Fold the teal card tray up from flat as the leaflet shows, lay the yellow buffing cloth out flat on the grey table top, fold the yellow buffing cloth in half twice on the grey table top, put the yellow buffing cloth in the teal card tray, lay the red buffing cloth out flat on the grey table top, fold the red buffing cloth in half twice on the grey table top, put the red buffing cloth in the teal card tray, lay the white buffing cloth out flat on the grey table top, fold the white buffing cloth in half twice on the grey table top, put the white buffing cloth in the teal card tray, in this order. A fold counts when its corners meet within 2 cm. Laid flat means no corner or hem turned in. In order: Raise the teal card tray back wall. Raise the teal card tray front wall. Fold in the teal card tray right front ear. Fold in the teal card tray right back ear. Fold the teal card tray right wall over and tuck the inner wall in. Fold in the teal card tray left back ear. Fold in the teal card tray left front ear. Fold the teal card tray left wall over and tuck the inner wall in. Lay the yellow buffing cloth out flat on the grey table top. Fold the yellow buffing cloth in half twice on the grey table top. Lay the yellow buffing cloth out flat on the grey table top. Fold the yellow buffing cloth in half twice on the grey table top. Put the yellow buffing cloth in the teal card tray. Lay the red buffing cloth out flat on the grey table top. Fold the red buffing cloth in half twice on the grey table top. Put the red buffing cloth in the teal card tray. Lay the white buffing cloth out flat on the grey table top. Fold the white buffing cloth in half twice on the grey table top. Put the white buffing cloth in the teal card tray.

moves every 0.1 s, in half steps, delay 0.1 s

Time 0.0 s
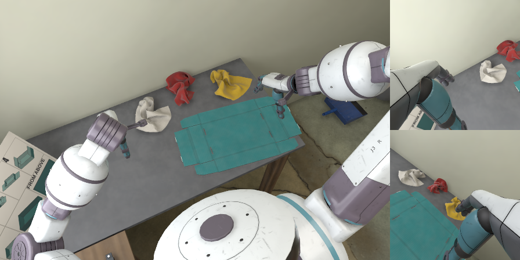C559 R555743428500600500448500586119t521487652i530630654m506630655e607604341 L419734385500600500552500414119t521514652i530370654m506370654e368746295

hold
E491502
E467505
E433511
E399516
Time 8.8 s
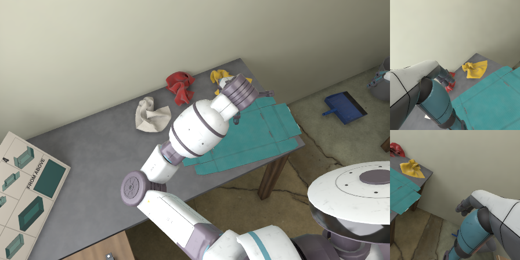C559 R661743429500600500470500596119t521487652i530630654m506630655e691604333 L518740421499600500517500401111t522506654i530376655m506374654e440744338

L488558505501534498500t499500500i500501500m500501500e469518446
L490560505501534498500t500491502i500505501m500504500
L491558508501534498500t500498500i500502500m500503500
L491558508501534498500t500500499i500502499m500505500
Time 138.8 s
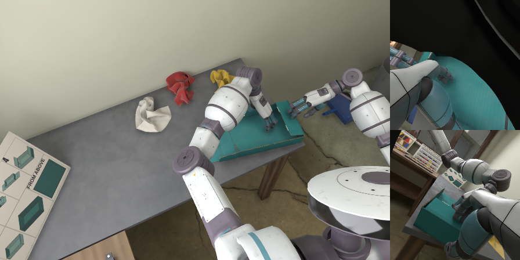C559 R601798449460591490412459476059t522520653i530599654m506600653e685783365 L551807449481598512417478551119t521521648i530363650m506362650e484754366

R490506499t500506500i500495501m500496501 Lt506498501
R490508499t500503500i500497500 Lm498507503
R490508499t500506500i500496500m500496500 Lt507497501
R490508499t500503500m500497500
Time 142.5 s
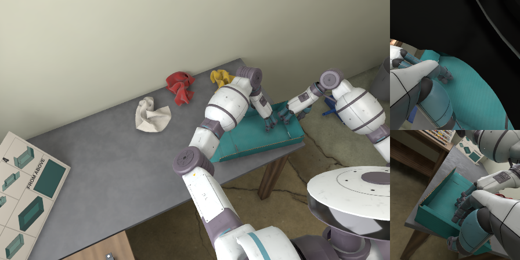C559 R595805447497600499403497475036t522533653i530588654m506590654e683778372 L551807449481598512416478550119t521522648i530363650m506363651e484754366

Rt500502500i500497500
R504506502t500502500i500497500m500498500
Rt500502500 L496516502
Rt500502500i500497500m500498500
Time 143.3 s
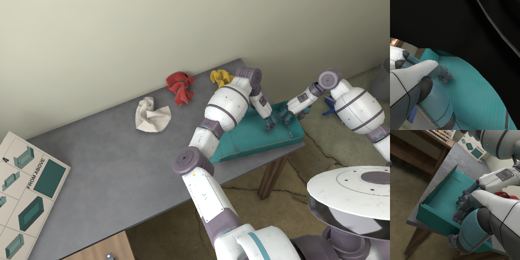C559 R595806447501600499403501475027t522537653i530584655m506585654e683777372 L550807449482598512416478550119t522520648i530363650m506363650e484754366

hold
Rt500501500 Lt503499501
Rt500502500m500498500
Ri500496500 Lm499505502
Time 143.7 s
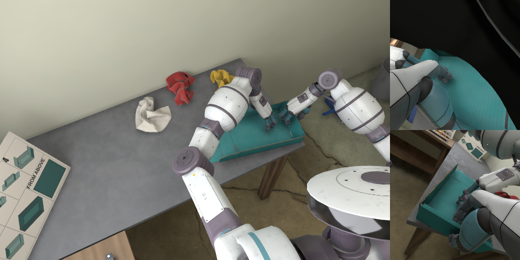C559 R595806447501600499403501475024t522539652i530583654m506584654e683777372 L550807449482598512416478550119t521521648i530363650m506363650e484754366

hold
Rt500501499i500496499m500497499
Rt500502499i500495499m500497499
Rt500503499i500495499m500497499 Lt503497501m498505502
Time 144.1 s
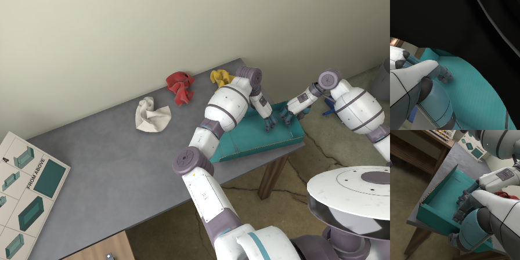C559 R595806447501600499403501475021t522541652i530582654m506582654e683778372 L551807449481598512416478550119t521521648i530363650m506363650e484754366

Rt500504500i500494499
Rt500504499m500497499
Rt500505499i500494498m500497499
R500502502t500506498i500493498m500496499
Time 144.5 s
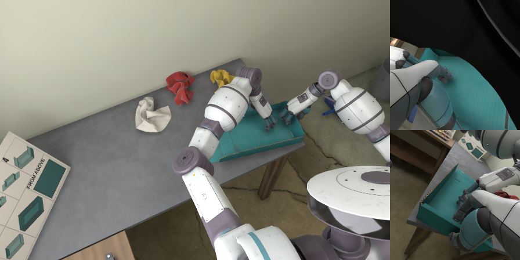C559 R595806447501600499403501475018t522542652i530580654m506581654e683778372 L550807449482598512416478550119t521521648i530363650m506363650e484754366

Rt500505499i500494499
Rt500504499i499496499m500498500
hold
Rt500502500
Rt500504499i500496499
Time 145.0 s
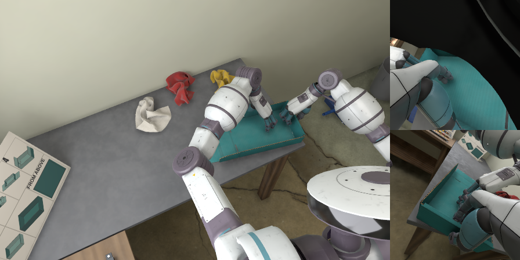C559 R595807447501600499403501475015t522543652i529578654m505579654e683778372 L550807449482598512416478550119t521521648i530363650m506363650e484754366

R502504504t501509497i500493498m500497499
R504506504t501514496i500491498m501496499
Ri500491498m501496499
R502504502t501512496i500491497m500496498
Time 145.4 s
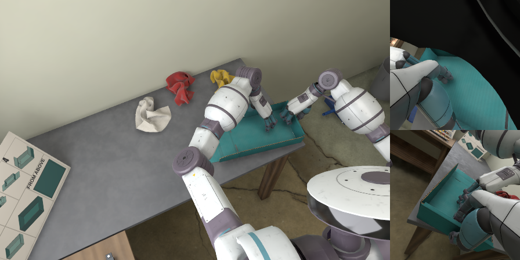C559 R596807448501600499403501475010t522546651i530576654m506577654e683777372 L550807449482598512416478550119t521521648i530363650m506363650e484754366

R500506502t501512496i500490497m500495499
R502506502t501513496i500489497
R502506502t501514496m500496499 Lm498504502
R502508502t502515495i500489496m500496498
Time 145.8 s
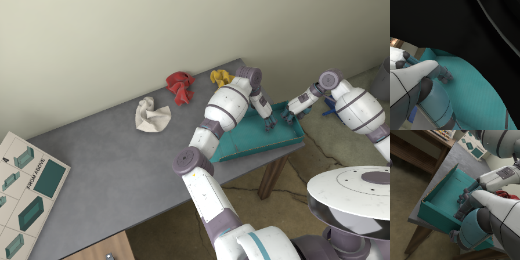C559 R596807448501600499403501475005t522549651i530573653m506574653e684777372 L550807449482598512416478550119t521521648i530363650m506363650e484754366

Rt502516494i499487495m500494498
Rt502517494i499486495
hold
Lt504498501
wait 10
R500510504
R502512504
R502512502
R502514502
R500516502 L496518502m499504502
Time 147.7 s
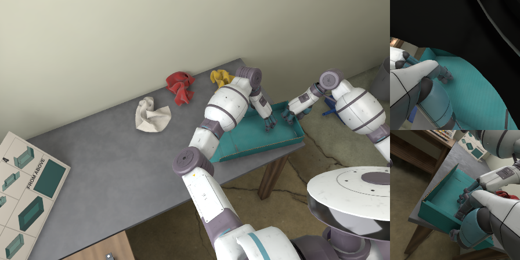C559 R597807448500600500403500475004t522550651i529574654m506574653e684777372 L550807449482598512416478550119t521521648i530363650m506363651e484754366

R500518502
R500520502
hold
R500522502
R500524502
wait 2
R502522502 Lt505498501
R502518502
R500516502
R500512504
R500510504
R500506502
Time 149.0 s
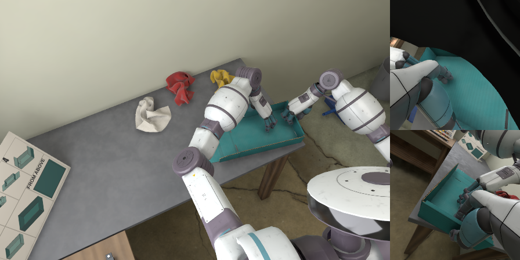C559 R597807448501600500403500475004t522550651i529574654m506574653e684777372 L550807449482598512416478550119t521521648i530363650m506363651e484755366

Lm500503502
hold
L496518502m499503502
hold
L496516502t504498501
L498506502
L498490502
L500466504
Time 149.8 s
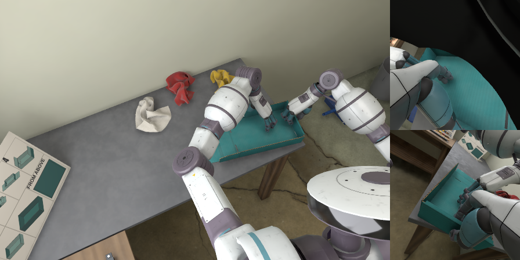C559 R597807448501600499403501475004t522550651i529574654m506574654e684777372 L550807449481598512416478550119t522520648i530363650m506362651e484754366

L500444502504496504500t501500500m500501500
L499446492500490498500t498501500m501498499
L498460484497482492500t496502499m501497498
L494470479493476487500
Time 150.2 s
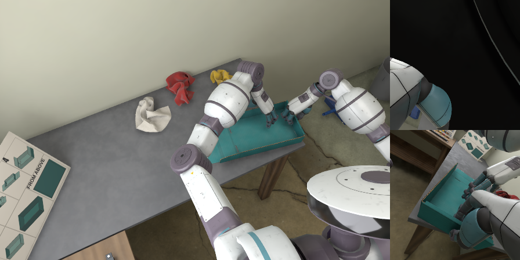C559 R597807448501600499403500475004t522550651i529574654m506574654e684777372 L550798449479597512415476546119t525520649i530363650m505365652e482752367

L495474475492472485500
L495478473493472485500
L497478474493472485500e463520468
L503484470493470487500
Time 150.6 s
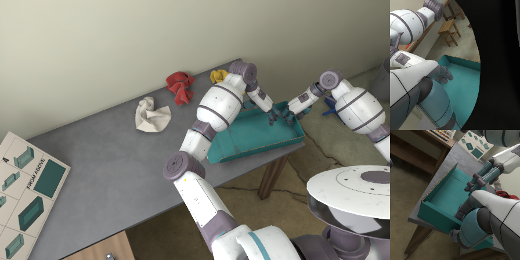C559 R597807448501600499403500475004t522550651i529573654m506574654e684777372 L550792443487599505406486530119t522521648i530363650m506363650e475755361

L511490467495470489500
L522498462499468492500
L528500461501468494500
L531504457500468496500
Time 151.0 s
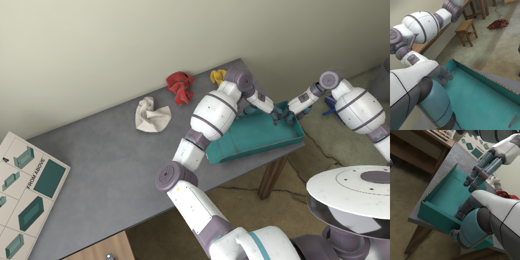C559 R597807448501600499403500475004t522550651i529573654m506574654e684777372 L553789435494600500400494505119t522521648i530363650m506363650e468763352

L530504459500468496500
L528506459500468496500
L528504459500468496500
L530504459500468496500
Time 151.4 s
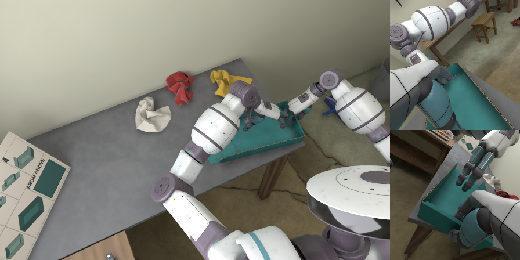C559 R597807448501600499403500475004t522550651i529573654m506574654e684777372 L559789426497600500402497481119t522521648i530363650m506363650e464769344

L532504459500468496500
L536504468500474498500
L536502480500482498500
L541502496500490498500e517506508
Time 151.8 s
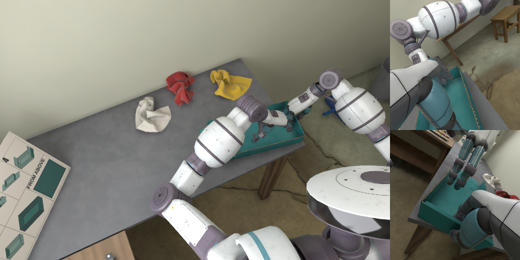C559 R597807448501600499403500475004t522550651i529573654m506574654e684777372 L565790419498600499407498462119t522521648i530363650m506363650e464773340

L544502507
L543504513
L543506513
L543504511
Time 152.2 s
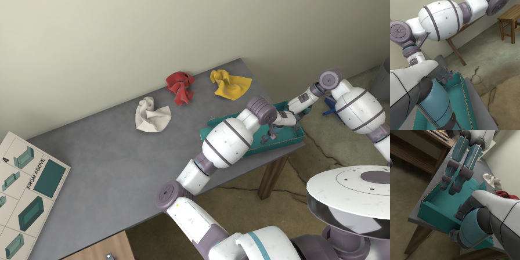C559 R597807448501600499403501475004t522550651i529573654m506574654e684777372 L574790419499600499409499458119t522521648i530363650m506363650e469774343

L541502510
L535502508
L523502506
L512502505
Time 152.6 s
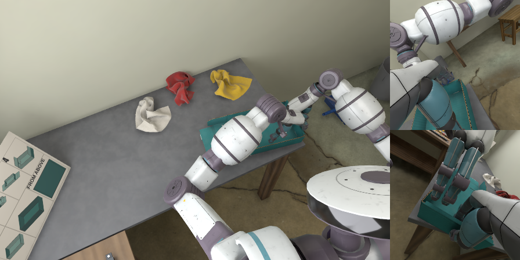C559 R597807448501600499403501475004t522550651i529573654m506574654e684777372 L582791421499600499409499458119t522521648i530363650m506363650e476775347

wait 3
Rt502513495i500489497m500495498
Rt501510496i500491497m500496498
Rt501508497i500493498m500497499
Rt501506498i500494498
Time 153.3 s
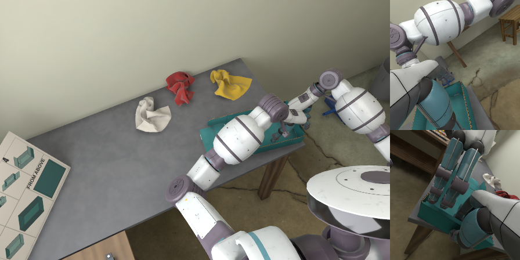C559 R596807448501600499403500475005t522549651i530573654m506574654e684777372 L584791421499600500409499458119t522521648i530363650m506363650e477775348

Rt501505498i500495498m500498499
Rt501505499i500496499
hold
Rt500504499m500498500
hold
Ri500496499
hold
Rm501499499 L498504500
L498508500
Rt500503499 L498510502
L498510502
L498508500
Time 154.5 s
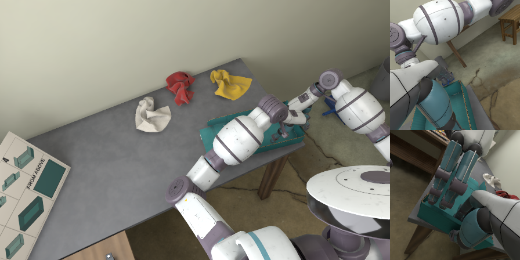C559 R596807448501600499403501475006t522548651i530574654m506575653e684777372 L584792421499600500409499458119t522521648i530363650m506363650e476775347

L500506500
L500506500
L500506500
L500506500
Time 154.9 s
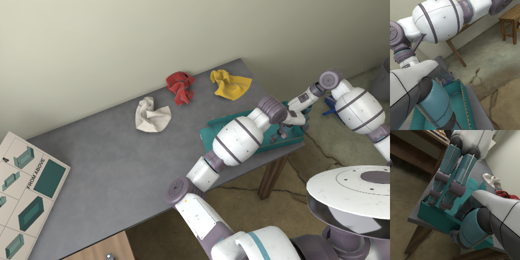C559 R596807448501600499403501475006t522548651i530574654m506575653e684777372 L583793421499600500409499458119t522521648i530363650m506363650e476776347

L500506500
L500506500
L500506500
hold
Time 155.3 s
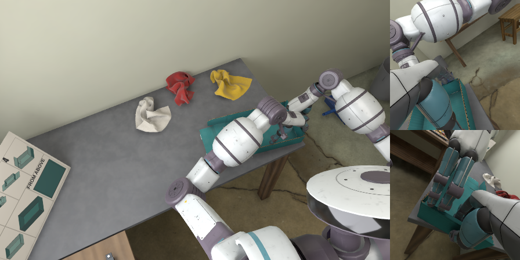C559 R596807448501600499403501475006t522548651i530574654m506575653e684777372 L583795421499600500409499458119t522521648i530363650m506363650e476776346

L502504500
L502504500
Rt501504499 L500506500
L500506502
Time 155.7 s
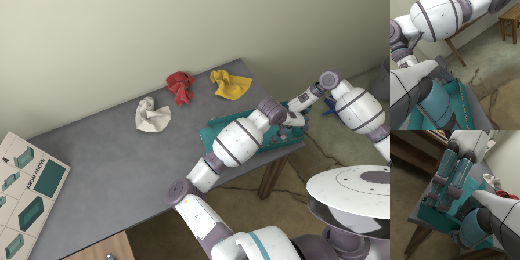C559 R596807448501600499403501475006t522548651i530574654m506575653e684777372 L583795421499600500409499458119t522521648i530363650m506363650e476777346

L500506500
L500506500
L500506502
L500508502
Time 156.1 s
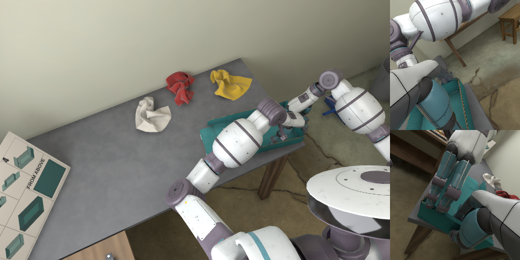C559 R596807448501600499403501475006t522548651i530574654m506575653e684777372 L583796421500600500409500458119t522521648i530363650m506361650e476777345

L500508502m499502501
L500508502
L500508502
L500510500m499502501
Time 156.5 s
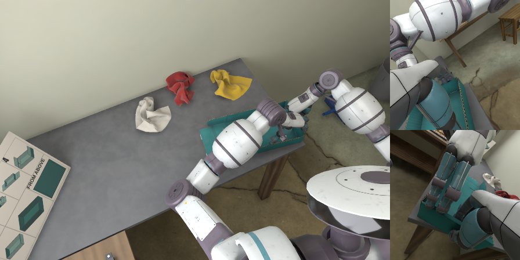C559 R596807448501600499403501475006t522548651i530574654m506575653e684777372 L583797421500600500409500458119t522521648i530363650m506362650e476777345

L500512500
L500514502m500503502
Li501500500
hold
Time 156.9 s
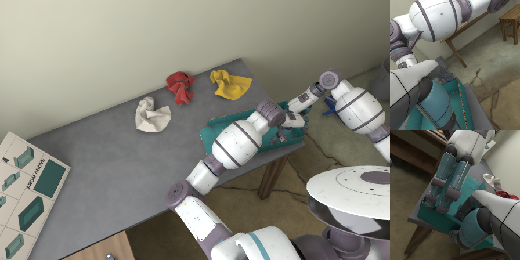C559 R596807448501600499403501475006t522548651i530574654m506575653e684777372 L584797421501600501409502458119t522521648i530363650m506362650e476778344

Lt500499500
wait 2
L500510502493500509500
L500506502493500513500m499503502
R502506502 L502504502490500515500
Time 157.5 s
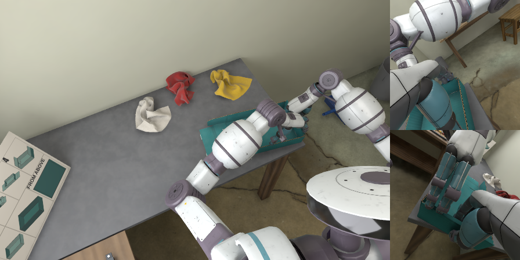C559 R596807448501600499403501475006t522548651i530574654m506575653e684777372 L583796421500600500409500459119t522521648i530363649m506362650e476778345

L502504502490498515500i499500500
L500504504490498515500
L500504504490500515500
L500506504
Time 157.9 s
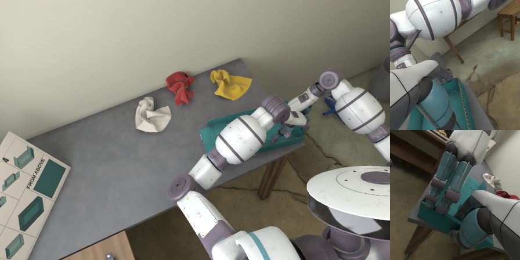C559 R596807448501600499403501475006t522548651i530574654m506575653e684777372 L584795421493600497409492459119t522521648i530363649m506362651e479774350

Lm499504501
Lm499504501
L498512502495498506500
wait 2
L496514502
L496516502
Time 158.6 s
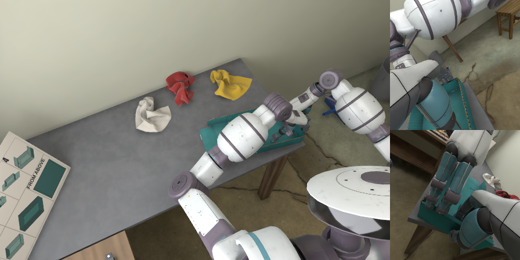C559 R596807448501600499403501475006t522548651i530574654m506575653e684777372 L584794421491600496409491459119t522521648i529363649m506362650e479773351

Rt502504499m499499501 L496518500m499505502
L496520500
L496520502
L498522502
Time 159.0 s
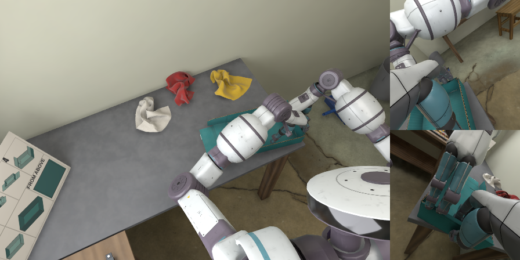C559 R596807448501600499403501475006t523548652i530574654m506575654e684777372 L584795421492600497409492459119t522521648i529363649m506362650e479774350

L498522502
L496524502
Rt501505499i499495499m501498499 L496526502
L496528502
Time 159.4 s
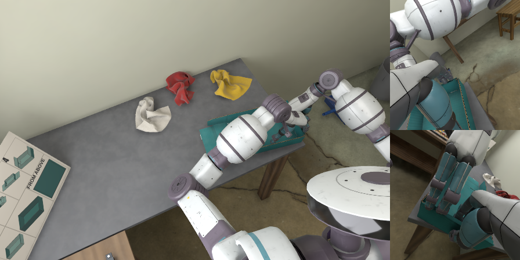C559 R596807448501600500403501475006t523548652i530574654m505575655e684777372 L584795421493600498409493459119t522521648i529363649m506362650e479774349

L496528502m499505503
L496530502
L496530502
Rt502506498m500498499 L496532502
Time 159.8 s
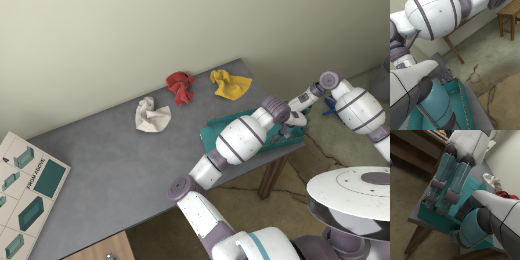C559 R596807448501600500403501475006t522548652i529574654m506575654e684777372 L584796421495600499409494459119t522521648i529363649m506362650e478775348

L496532502m499505504
R500504504 L500504504500500500500
Li501500500m499506504
L502504504
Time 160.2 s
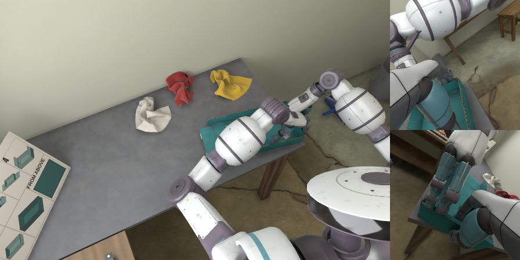C559 R597807448501600499403501475006t522548652i529574654m506575654e684777372 L584796421497600500409498459119t522521648i529363649m505364652e477776347

Lm500502501
Lm500501500
hold
Lm500500499
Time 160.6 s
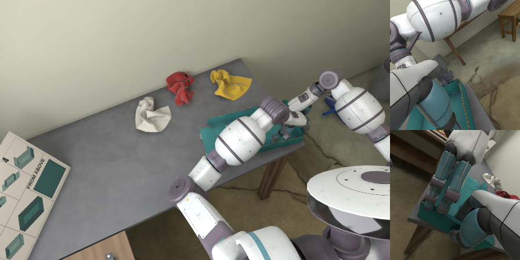C559 R596807448501600499403501475006t523548652i529574654m506575654e684777372 L584795422496600500409497459119t522521648i530363649m505365652e478776348

L500502502496500504500
L500498504495502506500m501500499
L500494504495502506500m501500500
L498492504495502506500m501499500
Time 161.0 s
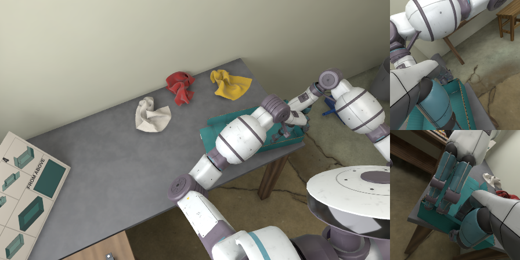C559 R596807448501600499403501475006t523548652i529574654m506575654e684777372 L584795422494600498409494460119t522521648i530363649m506364651e478775349

L500490504496504504500m500499500
L500490504496504504500
L500490504498502504500
L498492502498502504500
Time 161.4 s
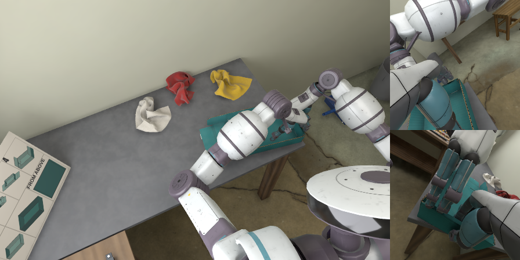C559 R596807448501600499403501475006t523548652i529574654m506575654e684777372 L584793423491600496408490462119t522521648i530363649m506363651e480772352

L496496500
L492500499
Rt500506498i500495498
hold
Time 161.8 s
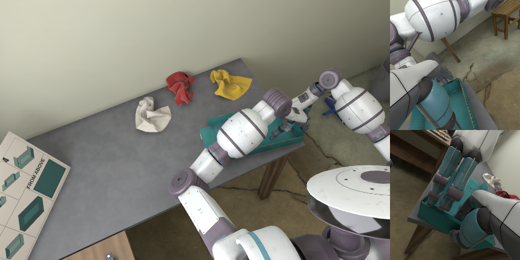C559 R596807448501600499403501475006t523548652i529574654m506575654e684777372 L583792423490599495408489463119t522521648i530363649m506363651e479771353

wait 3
L498502500
L500504500
L500504500
L500506500
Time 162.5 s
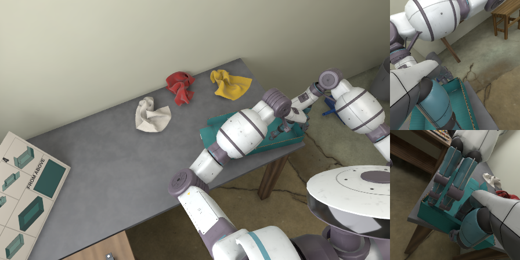C559 R596807448501600499403501475006t523548652i529574654m506575654e684777372 L583792422490599495408489463119t522521648i530363649m506363651e479771352

hold
L500506500
L500504500
L498506500
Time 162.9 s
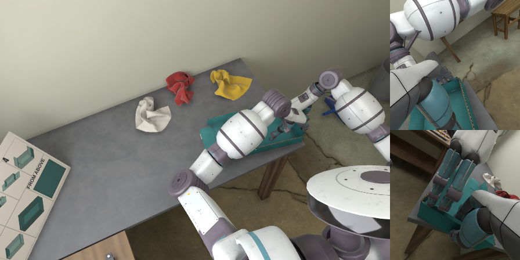C559 R596807448501600499403501475006t523548652i529574654m506575654e684777372 L583793422490599495408489463119t522521648i530363649m506363651e479771352

L498508500500500500500m500499499
L500508500
L500508500
L500508500m500501501
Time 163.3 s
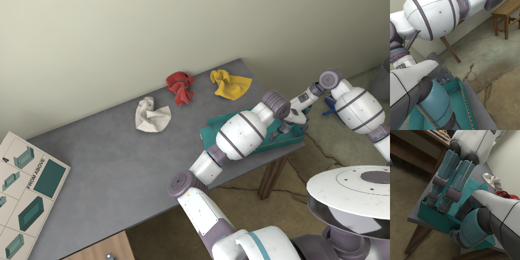C559 R596807448501600499403501475006t522548652i529574654m506575654e684777372 L583794422491600496408490463119t522521648i530363649m506362650e479772351

L500510500500500502500
hold
L498512500
L498514500m500502502
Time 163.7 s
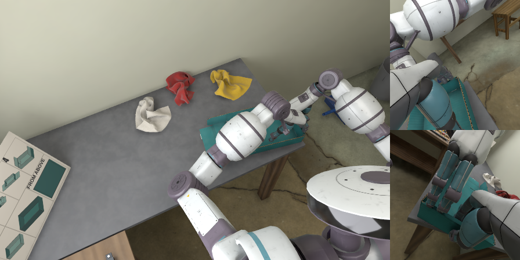C559 R596807448501600499403501475006t522548652i529574654m506575654e684777372 L583794422492600497408491463119t522521648i530363649m506362650e478773351

L498514500
L498516500
Lm500503502
L500518500m500504502
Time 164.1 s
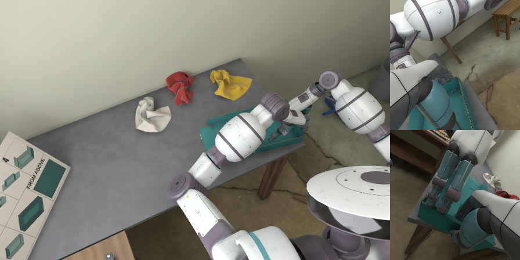C559 R596807448501600499403501475006t522548652i529574654m506575654e684777372 L583794422493600498408492463119t522521648i530363649m506361650e478773350

hold
L498516500497498506500i499501500m500506502
hold
L498516500495500506500m500506502
